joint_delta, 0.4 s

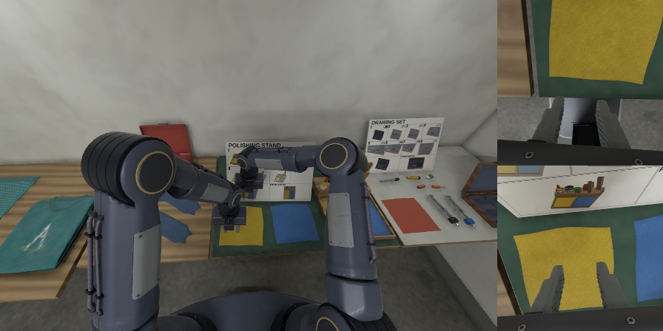R joints -3 61 25 77 -48 62 -129, 545 -43 135, 0 0 -100, -8 -100 0, 37. L joints -37 46 -13 110 -15 35 35, 393 35 137, 0 1 -100, -8 -100 -1, 36. Torso joints 596. Base. Camera 55 -6 813, 70 -5 -71, -7 -100 0

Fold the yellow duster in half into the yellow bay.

R481579470476471443537500 L511625505438505436516500 B500500500
